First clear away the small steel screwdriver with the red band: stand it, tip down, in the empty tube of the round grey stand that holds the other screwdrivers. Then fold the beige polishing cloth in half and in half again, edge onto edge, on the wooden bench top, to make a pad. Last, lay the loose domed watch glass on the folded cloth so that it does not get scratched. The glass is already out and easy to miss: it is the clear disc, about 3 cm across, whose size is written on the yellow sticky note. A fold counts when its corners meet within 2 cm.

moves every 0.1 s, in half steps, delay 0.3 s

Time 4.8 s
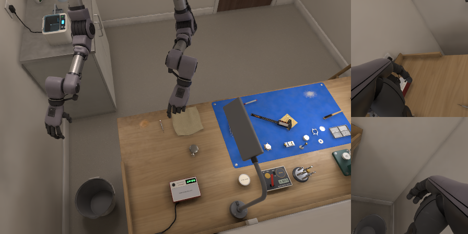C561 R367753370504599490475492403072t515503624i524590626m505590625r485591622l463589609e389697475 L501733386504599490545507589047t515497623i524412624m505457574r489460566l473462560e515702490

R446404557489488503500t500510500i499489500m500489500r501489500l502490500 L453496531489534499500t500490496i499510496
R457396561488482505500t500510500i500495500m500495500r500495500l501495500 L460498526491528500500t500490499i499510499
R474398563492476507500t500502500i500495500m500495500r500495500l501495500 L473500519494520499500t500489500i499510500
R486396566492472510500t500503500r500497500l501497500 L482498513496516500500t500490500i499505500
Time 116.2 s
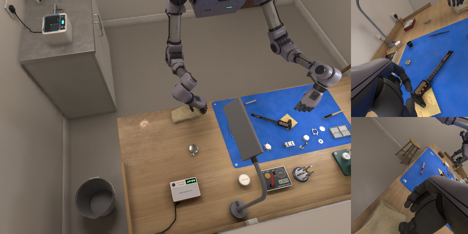C561 R533782416503600491596500529028t515525625i522568625m505569625r487568622l467569609e501755486 L671767411499600499566501575003t515467608i522440609m505456574r489460566l473462559e652735496

R499502502t500499500i500501500m500501500r500501500l500501500
R500504504500498500500
R499506506
R498508508500496500500
R498508508
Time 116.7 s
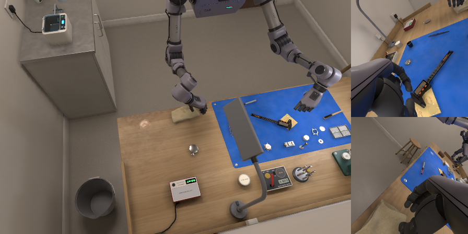C561 R533783416503599490596500529029t515525625i522569625m505569625r487569622l467570609e501755486 L671767411499600499566502575003t515467608i522440609m505456574r489460566l473462559e652735496

R498508508500496500500
R500508509500496500500
R500510509
R501510507500498500500
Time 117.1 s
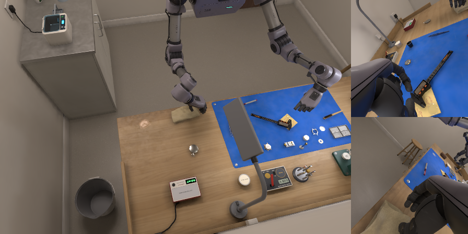C561 R533784417503599490595500531030t515524625i522569625m505569625r487569622l467570609e501756487 L671767411499600499566502575003t515467608i522440609m505456574r489460566l473462559e652735496

R499510506500496500500
R498510503
R499512502
R500512500
